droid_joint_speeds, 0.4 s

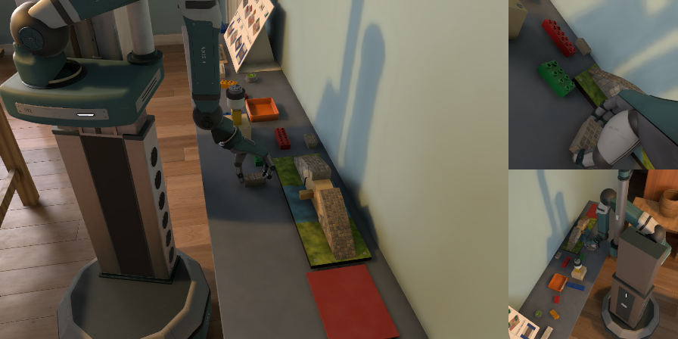R joints -98 59 122 -39 -14, -12 451 822, 14 5 -99, -33 94 0, 45, tips 16 15 124, 21 75 125, 4 75 126. Torso joints 761. Base. Camera 887 553 1565, -78 -9 -62, -12 99 1

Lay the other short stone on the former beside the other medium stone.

[0.00, -0.17, 0.10, 0.07, 0.00, 0.69, 0.000, 0.000, 0.000, -0.002, -0.004, 0.000, 0.000, 0.000, 0.000, 0.000, 0.000, 0.000, 0.000]
